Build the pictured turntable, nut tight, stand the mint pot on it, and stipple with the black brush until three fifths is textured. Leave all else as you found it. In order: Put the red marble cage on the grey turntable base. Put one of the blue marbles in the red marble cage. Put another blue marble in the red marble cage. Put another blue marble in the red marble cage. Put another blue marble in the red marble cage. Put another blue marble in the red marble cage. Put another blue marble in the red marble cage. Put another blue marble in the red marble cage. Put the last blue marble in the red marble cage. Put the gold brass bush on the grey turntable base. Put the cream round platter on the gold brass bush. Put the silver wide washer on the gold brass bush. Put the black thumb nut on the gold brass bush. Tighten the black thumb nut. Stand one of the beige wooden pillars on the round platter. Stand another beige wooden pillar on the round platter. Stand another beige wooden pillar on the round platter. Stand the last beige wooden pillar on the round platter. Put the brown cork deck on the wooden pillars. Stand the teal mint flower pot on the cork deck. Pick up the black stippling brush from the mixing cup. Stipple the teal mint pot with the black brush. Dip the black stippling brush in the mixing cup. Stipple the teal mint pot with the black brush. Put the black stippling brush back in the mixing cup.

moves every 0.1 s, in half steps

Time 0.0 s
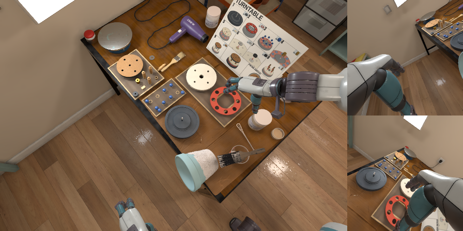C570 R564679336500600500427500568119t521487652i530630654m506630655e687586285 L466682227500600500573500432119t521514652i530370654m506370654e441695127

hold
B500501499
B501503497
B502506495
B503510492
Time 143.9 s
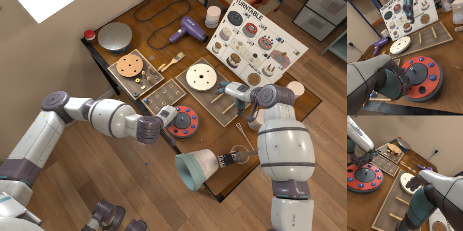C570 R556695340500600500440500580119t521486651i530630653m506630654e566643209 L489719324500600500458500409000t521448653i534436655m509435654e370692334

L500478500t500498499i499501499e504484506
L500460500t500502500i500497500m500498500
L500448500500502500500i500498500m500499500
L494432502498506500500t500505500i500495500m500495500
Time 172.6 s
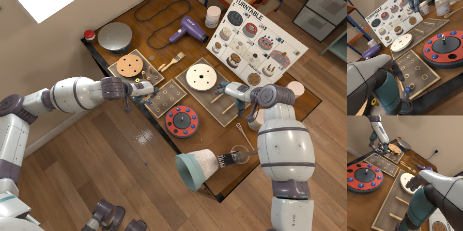C570 R556695340500600500440500580119t521486651i530630653m506630654e566643209 L461722357500600500420500440016t524467634i526416635m508446593e326689329

L500518502t500499500i500501500
L498522502
L498524502t500498499i500502499m500500499
L500522504t500499500i500501500m500500501
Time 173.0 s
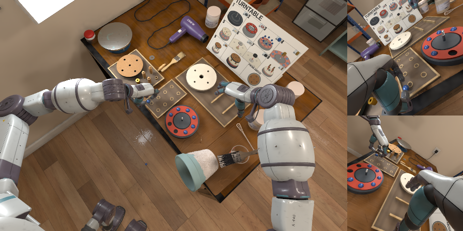C570 R556695340500600500440500580119t521486651i530630653m506630654e566643209 L460726357500600500420500440015t524467634i526417635m508446593e326690329

L500516504t500498499i500502499m500500499
L500514502t500496499i500504499m500500497
L500510500t499500500i500500501m500499500
Lt500501501i500499501m500500501
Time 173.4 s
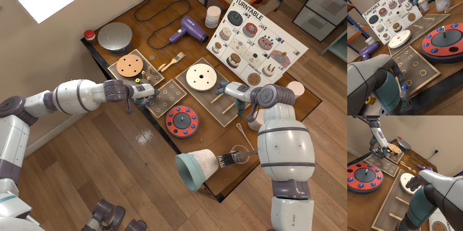C570 R556695340500600500440500580119t521486651i530630653m506630654e566643209 L460729358500600500420500440010t524464632i526420634m509446591e326691328

L500502500t500502501
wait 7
Lt500499500i500501500
Lt500495500i500505500
hold
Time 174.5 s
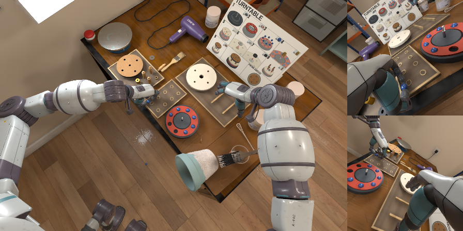C570 R556695340500600500440500580119t521486651i530630653m506630654e566643209 L460730358500600500420500440010t524463633i526420635m509446593e326691328

Li501505500
Li501505500
Li501505500
Lt500503500i500501500
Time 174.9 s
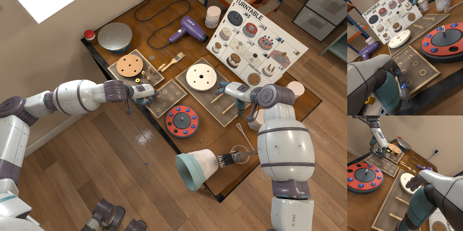C570 R556695340500600500440500580119t521486651i530630653m506630654e566643209 L460730358500600500420500440005t524461634i527425636m509446593e326691328

Lt500501499i500501499m500500499
Lm500500496
Lt500497499i500503499
Lm500500496
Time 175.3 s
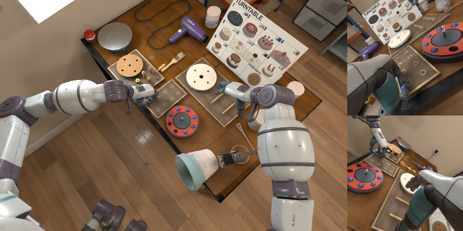C570 R556695340500600500440500580119t521486651i530630653m506630654e566643209 L460730358500600500420500440006t524462633i527426635m509445590e326691328

Lm500500497
Lm500500497
L500496500
L500492500i500502499
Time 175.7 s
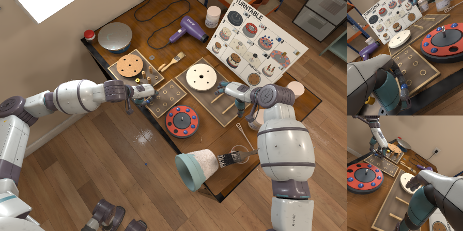C570 R556695340500600500440500580119t521486651i530630653m506630654e566643209 L460729358500600500420500440005t524462633i527426635m509445586e326691328

L500490500
L500492500
hold
L500498500
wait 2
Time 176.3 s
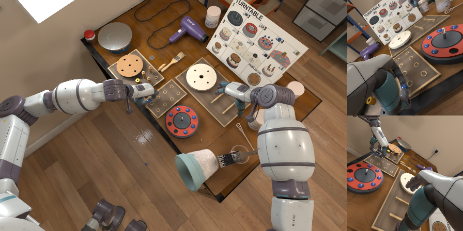C570 R556695340500600500440500580119t521486651i530630653m506630654e566643209 L460728358500600500420500440005t524462633i527426635m509446586e326690329

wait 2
L504500498
L510500498
L516500498
L522500497
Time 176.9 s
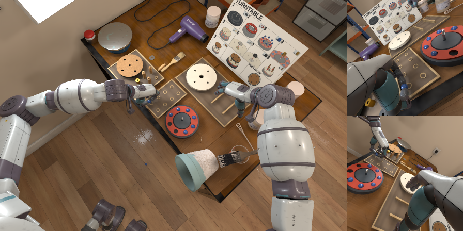C570 R556695340500600500440500580119t521486651i530630653m506630654e566643209 L463728357500600500420500440005t524462633i527426635m509446586e327691329

L528500495
L532498493
L534498493
L538500491
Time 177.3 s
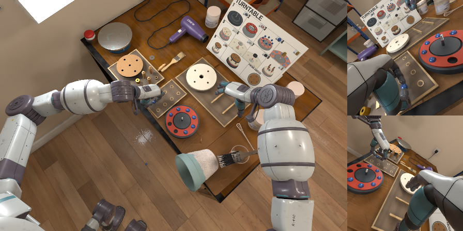C570 R556695340501600500440500580119t521486651i530630653m506630654e566643209 L468728356500600500420500440005t524462633i527426635m509446586e333692330

L538500493e536500509
L538500493
L536500493
L536502491
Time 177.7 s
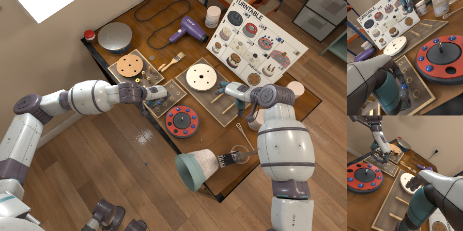C570 R556695340501600500440500580119t521486651i530630653m506630654e566643209 L477728354500600500420500440005t524462633i527426635m509446586e341693332

L534500493
L530500495
L520504496
L512508498
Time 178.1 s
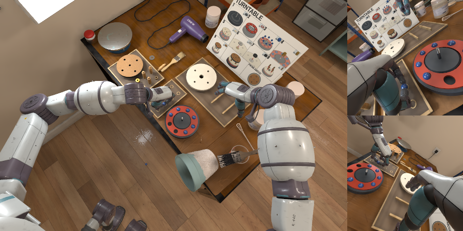C570 R556695340500600500440500580119t521486651i530630653m506630654e566643209 L482728354500600500420500440005t524462633i527426635m509446586e347694332

L504508500
L502506500
L500504500
hold
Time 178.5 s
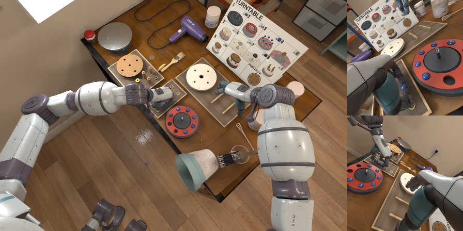C570 R556695340500600500440500580119t521486651i530630653m506630654e566643209 L482729354500600500420500440005t524462633i527426635m509446586e347695332

hold
hold
hold
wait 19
Li500502500
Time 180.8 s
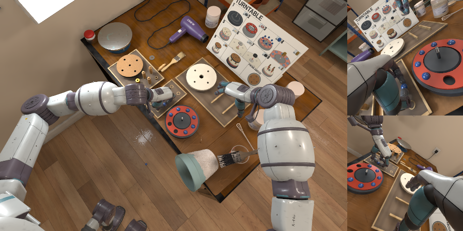C570 R556695340500600500440500580119t521486651i530630653m506630654e566643209 L482729354500600500420500440005t524462633i527426635m509446586e347695332

Lt500499500i500501500
Lt500501500i500500499
Li500499500
Lt500501500i500499500
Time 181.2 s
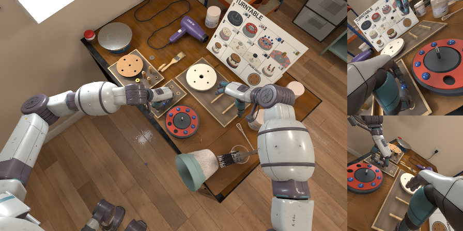C570 R556695340500600500440500580119t521486651i530630653m506630654e566643209 L482729353500600500420500440006t524463633i527425635m509446586e347695332

Lt500501500i500499500
Lt500503500i500498500
Lt500506500i499493499m500500501
Lt500504500i499493500m500500504
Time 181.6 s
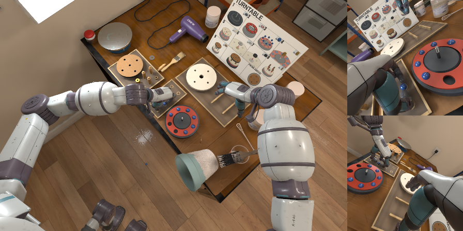C570 R556695340500600500440500580119t521486651i530630653m506630654e566643209 L482730353500600500420500440013t524467633i526421635m509446586e347695332

Lt500501500m500500505
Lm500500505
L500504502
L500508502m500500502
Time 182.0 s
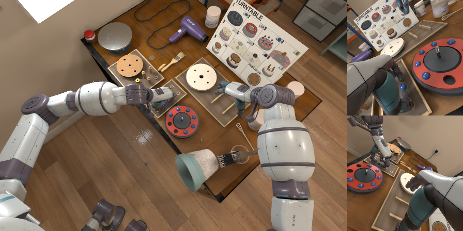C570 R556695340500600500440500580119t521486651i530630653m506630654e566643209 L482730354500600500420500440014t524466633i526418635m509446592e347695332

L500510502
Lm500500501
hold
hold
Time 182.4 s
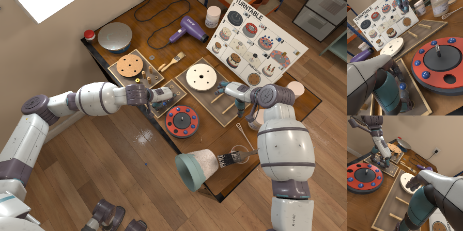C570 R556695340500600500440500580119t521486651i530630653m506630654e566643209 L482731354500600500420500440014t524466633i526418635m509446593e347695332

hold
Lt500499500i500501500
Lt501495500i501504500
hold
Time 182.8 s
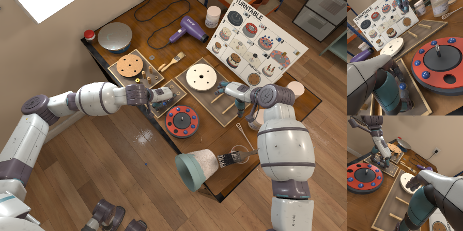C570 R556695340500600500440500580119t521486651i530630653m506630654e566643209 L482731354500600500420500440012t524465633i526419635m509446593e347695332

Li500504500
Lt500498500i500504500
Li500504500
Lt500499500i500501500
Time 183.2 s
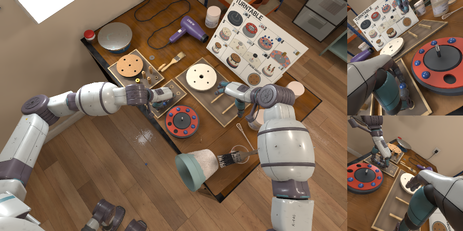C570 R556695340500600500440500580119t521486651i530630653m506630654e566643209 L482731354500600500420500440006t524461633i526424635m509446593e347695332

Lt500502500
Lt500500499i500501499m500500496
hold
Lt500498499i500503499
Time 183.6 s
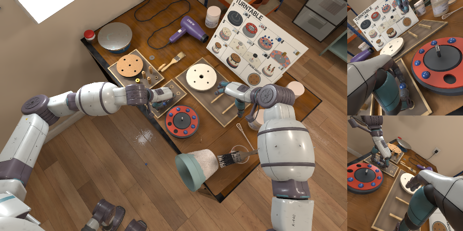C570 R556695340500600500440500580119t521486651i530630653m506630654e566643209 L482731354500600500420500440007t524462633i526424635m509446590e347695332

Lm500500496
L500498500m500500496
L500496500t500498500i500502500m500500496
L500492500m500500497
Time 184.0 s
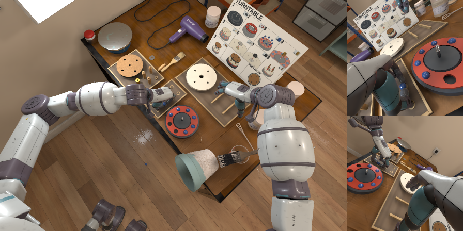C570 R556695340500600500440500580119t521486651i530630653m506630654e566643209 L482730354500600500420500440006t524462633i527425635m509446585e347695332

L500488500
L500488500t500497499i500503499
L500490500
L500494500
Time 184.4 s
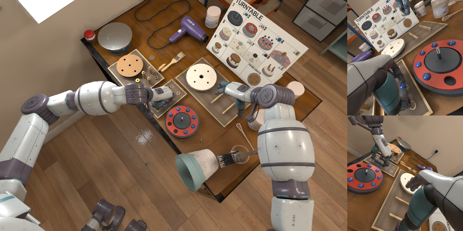C570 R556695340500600500440500580119t521486651i530630653m506630654e566643209 L482729354500600500420500440005t524462633i527425635m509446584e347695332

L500496500
hold
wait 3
L500494500
L500486500
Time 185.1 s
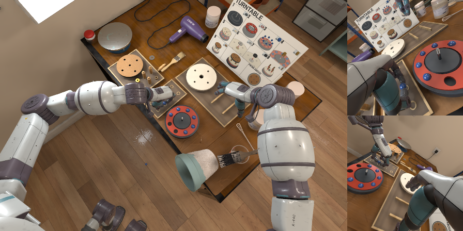C570 R556695340500600500440500580119t521486651i530630653m506630654e566643209 L482728354500600500420500440005t524461633i527425635m509446584e347694332

L500478500
L500472498e502482508
L502468492500498500500
L504468484500496500500
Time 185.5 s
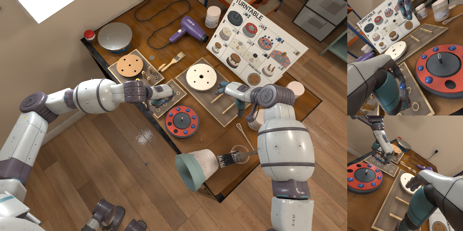C570 R556695340500600500440500580119t521486651i530630653m506630654e566643209 L482723353500600500420500440005t524461633i527425635m509446584e348691333

L507478470500494500500
L511488458500492500500
L513498450498490502500
L513500448500490502500
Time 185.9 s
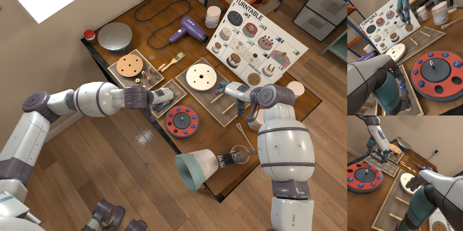C570 R556695340500600500440500580119t521486651i530630653m506630654e566643209 L484720347501600500423501436005t524461633i527425635m509446584e351692334

L513500448500490500500
L511500450500490500500
L511500450500490500500e524504499
L511502448500490502500
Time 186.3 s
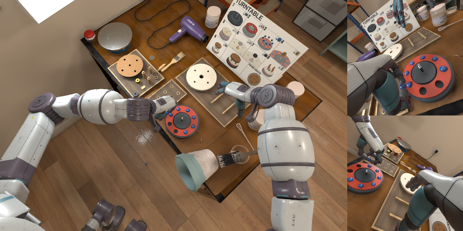C570 R556695340500600500440500580119t521486651i530630653m506630654e566643209 L486719337500600500428500431005t524461633i527425635m509446584e356694333

L511500452500492502500
L511502456500492500500
L509510468500494500500
L504520480
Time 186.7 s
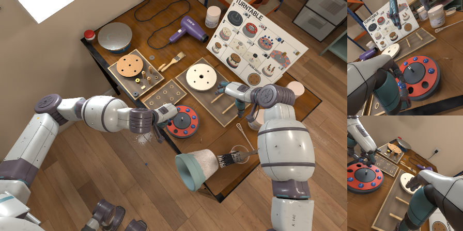C570 R556695340500600500440500580119t521486651i530630653m506630654e566643209 L488720327500600500433500426005t524461633i527425635m509446584e361696332

L502522492
L502520498
L502514500
L500508500
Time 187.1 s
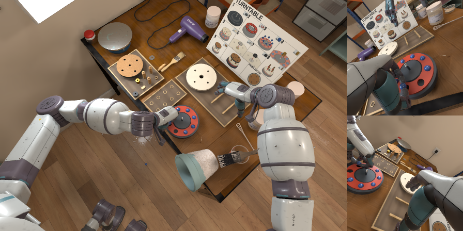C570 R556695340500600500440500580119t521486651i530630653m506630654e566643209 L489724326500600500433500426005t524461633i527425635m509446584e361698332

hold
hold
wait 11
Lt501497499
hold
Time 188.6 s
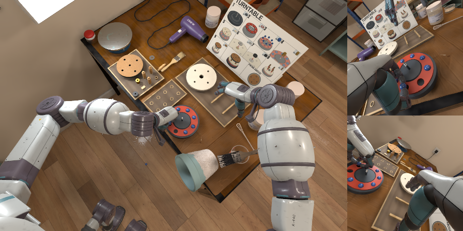C570 R556695340500600500440500580119t521486651i530630653m506630654e566643209 L488725326500600500433500426005t524461633i527425635m509446584e361698331

hold
hold
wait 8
L502500500t501494498i501506497
hold
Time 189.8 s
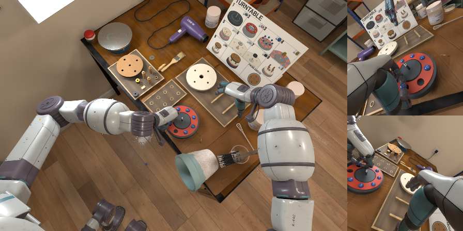C570 R556695340500600500440500580119t521486651i530630653m506630654e566643209 L489725326500600500433500426005t524461633i527425635m509446584e361698331

L502500500t500498499i500502499
Lt500501500i500499500
hold
Lt500501500i500498500
Lt500502500
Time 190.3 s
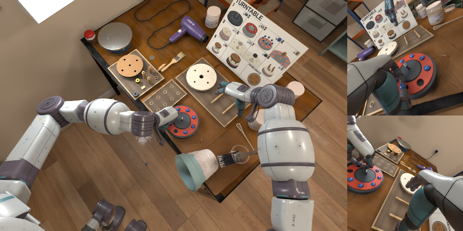C570 R556695340500600500440500580119t521486651i530630653m506630654e566643209 L489725326500600500433500426007t524463633i527424635m509446584e361698331

Lt500504500i499496500
Lt500505500i499494500m500500503
Lt500503500m500500506
Lt500501500m500500507
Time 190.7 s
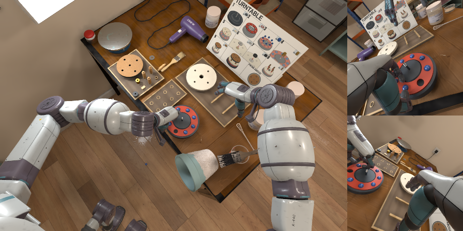C570 R556695340500600500440500580119t521486651i530630653m506630654e566643209 L489725326500600500433500426014t524467633i526418635m509446586e361698331

Lt500499500m500500506
hold
Lm500500502
hold
hold
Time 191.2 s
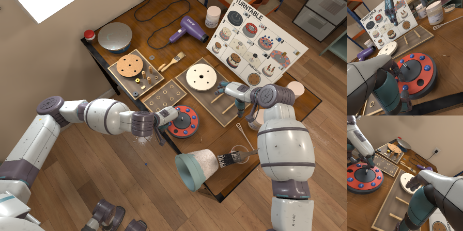C570 R556695340500600500440500580119t521486651i530630653m506630654e566643209 L489725326500600500433500426014t524466633i526417635m509446592e361698331

L502488500
L502472500t500501500i500499500
L502454500e510474512
L496448498
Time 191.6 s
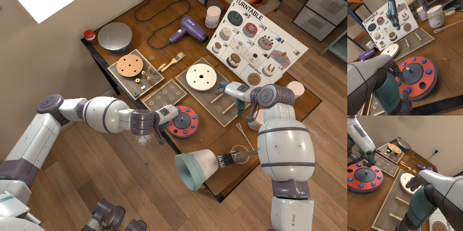C570 R556695340500600500440500580119t521486651i530630653m506630654e566643209 L489718326500600500433500426015t524467633i526417635m509446592e362696332

L474450487500502500500
L447462473500504500500
L425478460500506500500
L415494452498508502500t500501500e426494496
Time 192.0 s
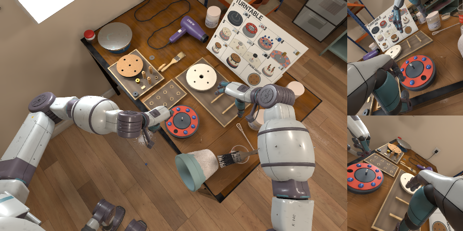C570 R556695340500600500440500580119t521486651i530630653m506630654e566643209 L480712321501600501431501428015t524467633i526416635m509446592e356693334

L415500448498510502500
L415500450498510502500
L415500448498510500500
L413498448498508500500i500499500e418488488
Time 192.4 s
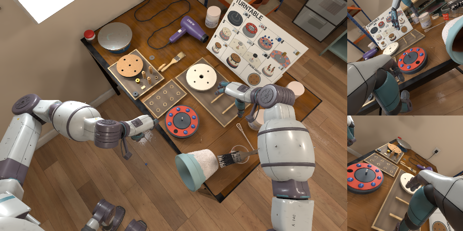C570 R556695340500600500440500580119t521486651i530630653m506630654e566643209 L461711310501600500426501433016t524467633i526416635m509446592e340693331

L411498446498508502500
L417498452498508502500
L447500471498506502500
hold
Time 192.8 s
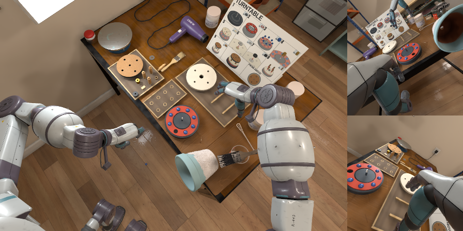C570 R556695340500600500440500580119t521486651i530630653m506630654e566644209 L447711302501600500423501436016t524468633i526416635m509446592e325690328

L500502500
hold
hold
hold
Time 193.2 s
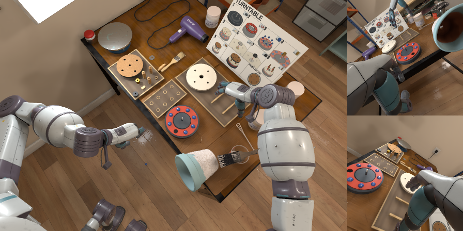C570 R556695340500600500440500580119t521486651i530630653m506630654e566644209 L448711302500600500423500436016t524468633i526416635m509446592e325690329

hold
hold
hold
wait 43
L490504506500504500500
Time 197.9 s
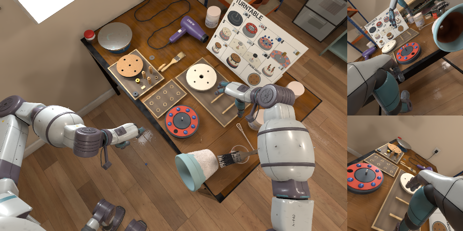C570 R556695340500600500440500580119t521486651i530630653m506630654e566644209 L447711302500600500423500436016t524468633i526416635m509446592e325690329

L480510516500506500500
L467518531500508500500
L459524541500510500500e413476468
L449538549500514500500
